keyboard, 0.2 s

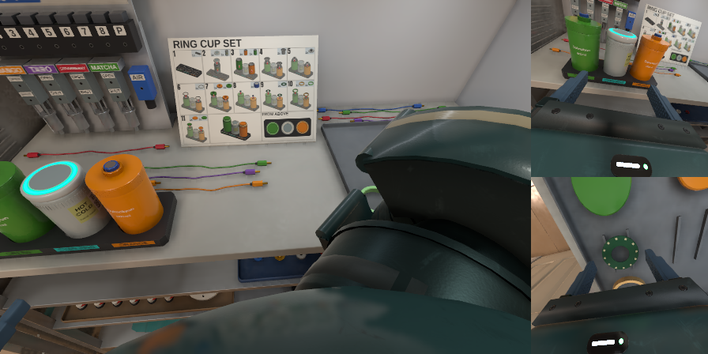R 597 428 396, 0 100 0, -8 0 100, 86. L -384 352 97, 1 18 98, 100 0 -1, 105. Base. Head -48 46. Camera 478, 0 72 70, 100 0 0

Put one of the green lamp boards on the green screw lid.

R> f18 w2
